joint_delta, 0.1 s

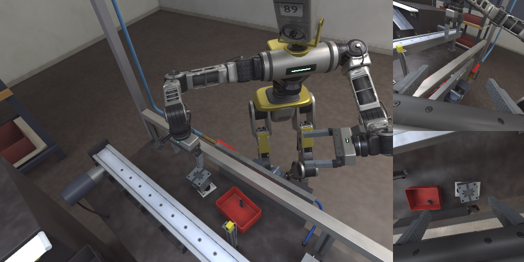R joints 119 76 -104 86 -84 105 53, 408 -483 282, 0 0 -100, -69 -72 0, 108. L joints 59 1 -27 72 -82 88 -54, 474 -91 329, -28 -92 -26, -96 29 -2, 110. Torso joints 362. Camera 962 -363 967, -70 -9 -71, 4 99 -16

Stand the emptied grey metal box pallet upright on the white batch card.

done
